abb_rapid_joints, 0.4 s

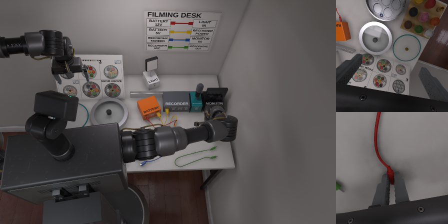R joints 26 77 -68 75 -46 -14 171, 306 -707 14, 2 -21 -98, 100 6 0, 11. L joints 131 2 -106 98 -69 39 -172, 457 10 475, 0 0 -100, 0 100 0, 110. Torso joints 941. Base. Camera -264 -221 1381, 47 -16 -87, -18 -98 8
T_ROB_R: MoveAbsJ [26.4,77.2,-67.7,75.3,-45.9,-13.6,170.9], vmax, fine, tool0;
T_ROB_R: g_MoveTo 10.5;
T_ROB_L: MoveAbsJ [131.2,1.6,-106.4,97.8,-68.9,38.7,-172.5], vmax, fine, tool0;
T_ROB_L: g_MoveTo 110.0;
Set_torso [941.2];
Set_base [0.0,0.0,0.0];

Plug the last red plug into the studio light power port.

T_ROB_R: MoveAbsJ [27.1,81.7,-66.9,81.4,-47.1,-13.6,167.2], vmax, fine, tool0;
T_ROB_R: g_MoveTo 0.5;
T_ROB_L: MoveAbsJ [131.2,1.7,-106.3,97.9,-68.9,38.7,-172.4], vmax, fine, tool0;
